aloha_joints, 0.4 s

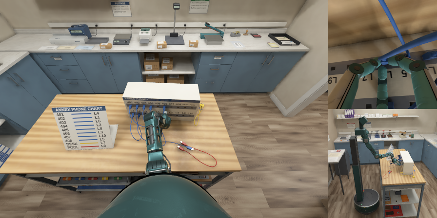R joints -9 23 77 -35 -87 -25, 644 -6 77, 76 -9 -64, 48 74 47, 12, tips 0 -11 156, 18 10 153, -11 6 152. Torso joints 816. Base. Head 0 50. Camera 106 0 807, 64 0 -77, 0 -100 0
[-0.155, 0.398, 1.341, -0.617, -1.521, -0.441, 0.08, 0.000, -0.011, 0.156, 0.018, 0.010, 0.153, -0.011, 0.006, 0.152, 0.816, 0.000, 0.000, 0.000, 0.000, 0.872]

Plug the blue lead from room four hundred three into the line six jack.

[-0.156, 0.399, 1.337, -0.618, -1.519, -0.438, 0.19, 0.000, -0.022, 0.155, 0.024, 0.014, 0.153, -0.014, 0.008, 0.152, 0.816, 0.000, 0.000, 0.000, 0.001, 0.872]
